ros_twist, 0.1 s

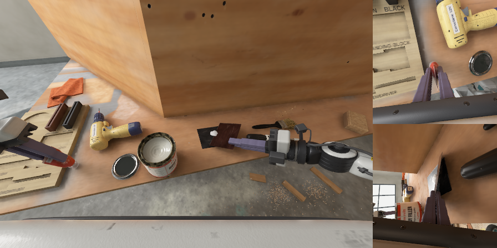R 387 -177 948, 42 79 -44, -21 -39 -90, 0. L 306 412 983, 4 -19 -98, 18 -96 20, 15. Base. Head 0 52. Camera 145 0 1365, 62 0 -78, 0 -100 0

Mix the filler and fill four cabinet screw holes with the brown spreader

right_twist: {linear: {x: 0.036, y: 0.061, z: 0.000}, angular: {x: 0.00, y: 0.00, z: 0.00}}
right_gripper: {position: 0.000}
left_twist: {linear: {x: 0.000, y: 0.000, z: 0.000}, angular: {x: 0.00, y: 0.00, z: 0.00}}
left_gripper: {position: 0.011}
cmd_vel: {linear: {x: 0.000, y: 0.000}, angular: {z: 0.00}}
head: {pan: 0.00, tilt: 0.00}
